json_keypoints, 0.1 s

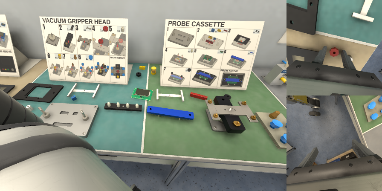R 351 -370 206, 0 0 -100, 97 24 0, 110. L -14 763 17, 0 0 -100, -85 -53 0, 48. Base. Head 36 46. Camera 105 48 427, 56 41 -72, 59 -80 0
{"right": {"points": [350.4, -370.1, 326.3, 287.3, -384.9, 206.2, 413.7, -354.3, 206.5]}, "left": {"points": [-13.3, 762.9, 137.4, -42.3, 745.0, 17.4, 15.1, 781.0, 17.4]}, "base": [0.0, 0.0, 0.000], "head": [0.635, 0.800]}

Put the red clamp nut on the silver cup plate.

{"left": {"points": [-13.8, 763.3, 137.2, -42.7, 745.3, 17.3, 14.7, 781.4, 17.2]}, "head": [0.633, 0.800]}
